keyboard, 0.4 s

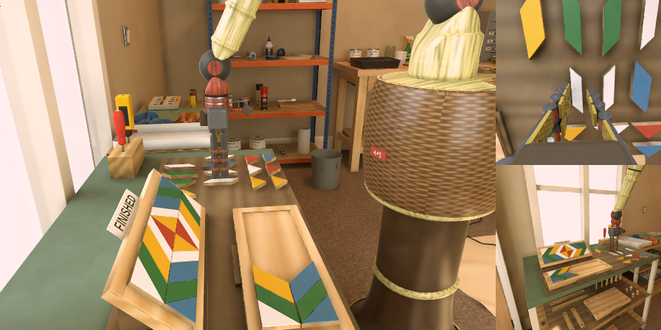R -82 387 960, 0 100 0, -8 0 100, 29. Base. Camera 445, 0 37 93, 100 1 0

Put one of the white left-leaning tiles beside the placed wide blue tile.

> s2
